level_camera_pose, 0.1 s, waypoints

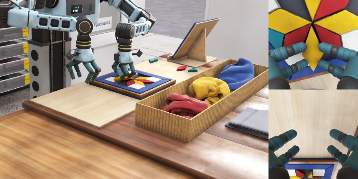R -179 503 1491, 0 100 0, -82 0 58, 58, tips 19 -37 120, 19 37 120, -19 37 120, -19 -37 120. L -20 554 1674, 0 100 0, 52 0 -85, 18, tips 19 16 109, 19 -19 109, -19 -18 109, -19 16 109. Base. Camera 594, 2 34 94, 100 -5 0
R455626623500600500418500558058t500500500i500500500m500500500r500500500 L495639669500600500552500415018t500500500i500500500m500500500r500500500 B500500500

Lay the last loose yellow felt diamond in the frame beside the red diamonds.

R455625623499600501418498558062t500496505i500506505m500506506r500494506 L495639669500600500552500415003t500496498i500505497m500506496r500495497
